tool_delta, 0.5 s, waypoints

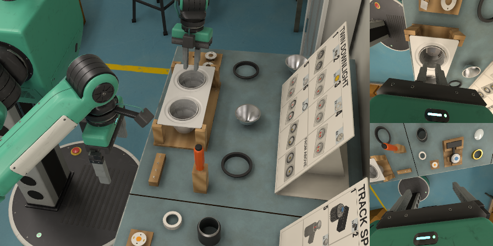R -194 749 599, 0 100 0, -19 0 -98, 110. L -40 933 1078, -9 97 -22, 96 2 -28, 21. Base. Camera 1868, -5 74 67, 100 6 0

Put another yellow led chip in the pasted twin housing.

R500499500500500500500 L616454504506455517500 B500500500
